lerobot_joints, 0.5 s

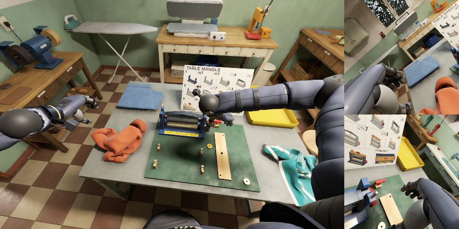R joints 89 48 -113 112 -123 98 -37, 482 -297 177, 0 0 -100, 29 -96 0, 81, tips 15 1 125, 21 99 126, 4 96 125, -12 95 122, -28 94 107. L joints 70 73 -78 126 39 -43 52, 535 235 302, 33 -11 -94, -89 31 -35, 44, tips 15 -17 125, 21 -77 126, 4 -76 125, -12 -77 122, -27 -79 109. Torso joints 801. Base. Camera 127 -14 709, 64 -12 -76, -18 -98 0
{"right_j1.pos": 89.2, "right_j2.pos": 47.7, "right_j3.pos": -113.1, "right_j4.pos": 112.4, "right_j5.pos": -123.2, "right_j6.pos": 97.6, "right_j7.pos": -37.4, "right_grip.pos": 85, "right_thumb_x.pos": 15.0, "right_thumb_y.pos": 1.0, "right_thumb_z.pos": 124.7, "right_index_x.pos": 21.0, "right_index_y.pos": 98.8, "right_index_z.pos": 126.2, "right_middle_x.pos": 3.9, "right_middle_y.pos": 96.0, "right_middle_z.pos": 125.2, "right_ring_x.pos": -12.5, "right_ring_y.pos": 94.8, "right_ring_z.pos": 121.8, "right_little_x.pos": -27.6, "right_little_y.pos": 94.4, "right_little_z.pos": 107.3, "left_j1.pos": 69.7, "left_j2.pos": 73.3, "left_j3.pos": -77.7, "left_j4.pos": 125.8, "left_j5.pos": 39.4, "left_j6.pos": -43.2, "left_j7.pos": 52.3, "left_grip.pos": 46, "left_thumb_x.pos": 14.7, "left_thumb_y.pos": -17.4, "left_thumb_z.pos": 124.5, "left_index_x.pos": 20.9, "left_index_y.pos": -76.6, "left_index_z.pos": 125.8, "left_middle_x.pos": 4.0, "left_middle_y.pos": -76.4, "left_middle_z.pos": 125.3, "left_ring_x.pos": -12.4, "left_ring_y.pos": -77.1, "left_ring_z.pos": 121.7, "left_little_x.pos": -27.3, "left_little_y.pos": -78.8, "left_little_z.pos": 109.3, "t1.pos": 800.9, "forward.pos": 0.0, "left.pos": 0.0, "turn_left.pos": 0.0}

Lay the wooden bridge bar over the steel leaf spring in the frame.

{"right_j1.pos": 77.3, "right_j2.pos": 49.1, "right_j3.pos": -115.3, "right_j4.pos": 109.0, "right_j5.pos": -120.5, "right_j6.pos": 97.1, "right_j7.pos": -12.8, "right_grip.pos": 77, "right_thumb_x.pos": 14.9, "right_thumb_y.pos": 1.8, "right_thumb_z.pos": 124.5, "right_index_x.pos": 20.9, "right_index_y.pos": 91.0, "right_index_z.pos": 125.3, "right_middle_x.pos": 3.8, "right_middle_y.pos": 91.3, "right_middle_z.pos": 125.2, "right_ring_x.pos": -12.5, "right_ring_y.pos": 91.5, "right_ring_z.pos": 121.8, "right_little_x.pos": -27.5, "right_little_y.pos": 90.8, "right_little_z.pos": 108.5, "left_j1.pos": 69.9, "left_j2.pos": 73.3, "left_j3.pos": -77.6, "left_j4.pos": 125.8, "left_j5.pos": 39.7, "left_j6.pos": -43.3, "left_j7.pos": 52.1, "left_grip.pos": 46, "left_thumb_x.pos": 14.6, "left_thumb_y.pos": -17.6, "left_thumb_z.pos": 124.9, "left_index_x.pos": 20.9, "left_index_y.pos": -76.5, "left_index_z.pos": 125.8, "left_middle_x.pos": 3.9, "left_middle_y.pos": -76.4, "left_middle_z.pos": 125.3, "left_ring_x.pos": -12.4, "left_ring_y.pos": -77.7, "left_ring_z.pos": 121.7, "left_little_x.pos": -27.4, "left_little_y.pos": -78.5, "left_little_z.pos": 109.4, "t1.pos": 799.4, "forward.pos": 0.1, "left.pos": 0.0, "turn_left.pos": 0.0}
